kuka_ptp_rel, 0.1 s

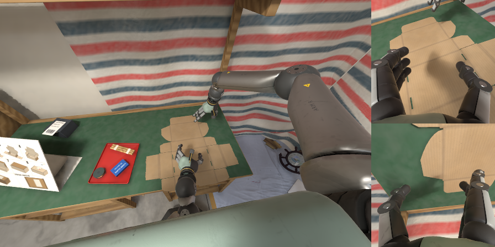R joints 94 29 -121 69 -55 11 44, 672 -252 848, 14 7 -99, 1 100 7, 98, tips 0 -56 146, 23 81 145, 0 60 147, -23 81 145. L joints -11 1 -63 113 57 -33 55, 428 -89 854, 83 -24 -50, -37 -91 -18, 92, tips 0 56 145, 23 -54 147, 0 -54 147, -23 -54 147. Torso joints 745. Base. Head -10 50. Camera 130 -15 1467, 63 -11 -77, -17 -99 0

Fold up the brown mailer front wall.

R: GRIP(126.1)
R: SET_thumb({thumb_x 0.0, thumb_y -1.8, thumb_z -0.6})
R: SET_middle({middle_x 0.0, middle_y 2.9, middle_z -0.8})
